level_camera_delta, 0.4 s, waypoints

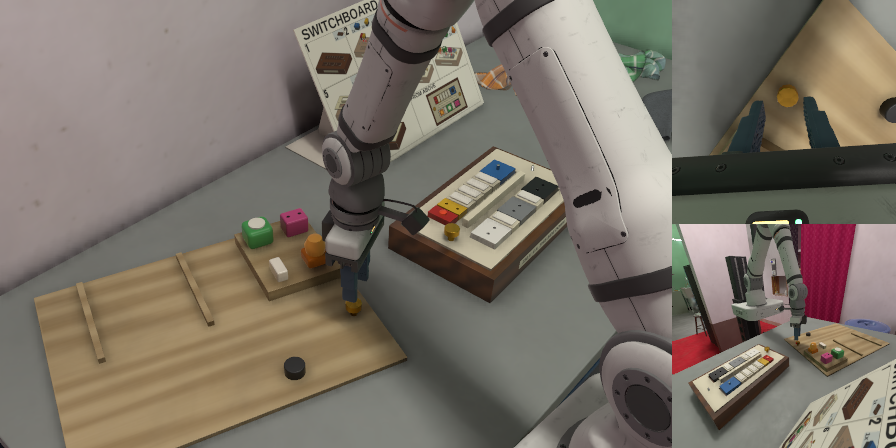R 22 720 767, 1 100 0, -37 0 -93, 37. Base. Camera 788, -1 62 78, 100 1 0

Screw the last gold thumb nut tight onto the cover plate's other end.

R497542497500495500500 B500500500
